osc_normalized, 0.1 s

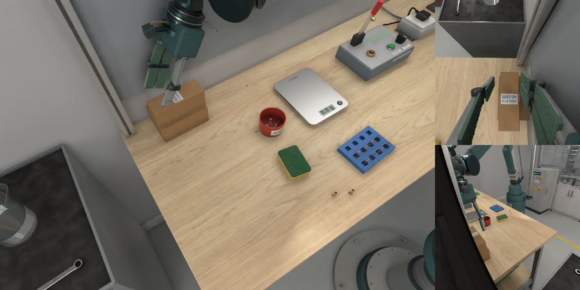R 853 638 195, 0 50 -87, 100 -1 0, 68. Camera 275 771 800, 47 -24 -85, -52 -85 -5

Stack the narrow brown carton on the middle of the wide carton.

[-0.115, -0.018, 0.044, 0.026, 0.013, -0.037, 0.17]
